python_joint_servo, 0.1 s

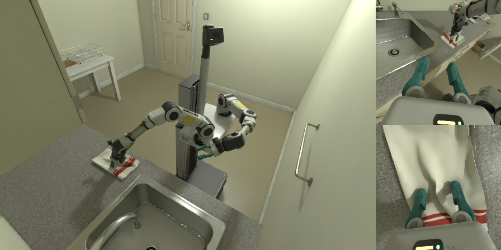R joints 126 44 3 78 150 -47 73, -292 -598 929, -41 -2 -91, -4 100 0, 48. L joints -33 84 103 59 143 -59 -56, 156 -417 1113, -72 -60 -35, -65 76 4, 36. Torso joints 621. Camera 415 -995 1837, -38 66 -65, 85 52 3
right.servo_j([2.194, 0.762, 0.060, 1.369, 2.611, -0.822, 1.277])
right.gripper.move(0.048)
left.servo_j([-0.568, 1.474, 1.801, 1.022, 2.500, -1.026, -0.980])
left.gripper.move(0.036)
torso.move(0.621)

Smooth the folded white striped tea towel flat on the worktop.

right.servo_j([2.202, 0.754, 0.057, 1.394, 2.610, -0.805, 1.278])
right.gripper.move(0.072)
left.servo_j([-0.569, 1.474, 1.801, 1.021, 2.500, -1.027, -0.979])
